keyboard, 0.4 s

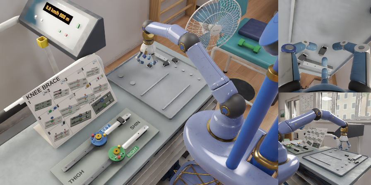R 62 1071 1290, 0 100 -1, -70 1 71, 45, tips 0 -30 132, 27 15 132, -27 16 132. Base. Camera 1138, 1 72 69, 100 -1 0

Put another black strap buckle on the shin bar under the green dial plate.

> d10 f25 w35 q3
